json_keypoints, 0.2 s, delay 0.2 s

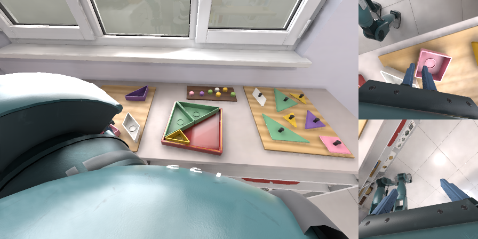R 287 -385 310, 0 0 -100, 0 -100 0, 110. L 136 479 69, 0 0 -100, -11 99 0, 20. Base. Head 40 50. Camera 88 49 525, 49 41 -77, 64 -77 0
{"right": {"points": [287.4, -385.3, 429.6, 287.4, -320.2, 309.6, 287.3, -450.2, 309.5]}, "left": {"points": [136.4, 478.3, 189.0, 134.3, 498.5, 69.1, 138.6, 458.8, 69.0]}, "base": [0.0, 0.0, 0.000], "head": [0.697, 0.872]}

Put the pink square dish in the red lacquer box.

{"right": {"points": [287.4, -385.2, 429.6, 287.4, -320.2, 309.6, 287.4, -450.2, 309.6]}, "left": {"points": [134.0, 477.9, 167.3, 132.1, 497.1, 47.4, 136.2, 459.3, 47.3]}}
